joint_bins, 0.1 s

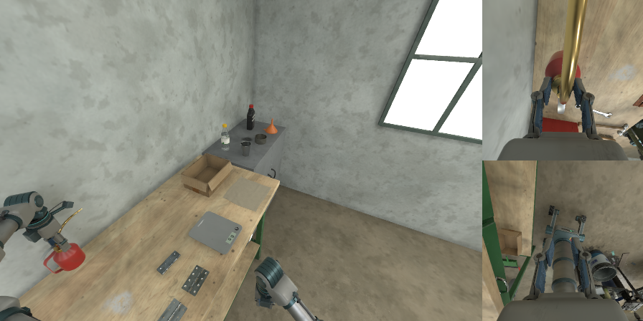R joints 44 -6 -63 93 39 -115 57, 360 118 918, 0 -2 -100, 31 -95 2, 32. L joints 58 115 -76 63 108 -82 -38, 99 832 1078, -2 1 -100, 23 -97 -2, 39. Torso joints 438. Base. Head 30 35. Camera 66 54 1758, 71 40 -58, 49 -87 0

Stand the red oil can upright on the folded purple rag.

128 128 128 128 128 128 128 84 127 134 132 147 127 128 141 78 128 128 128 128 128 128
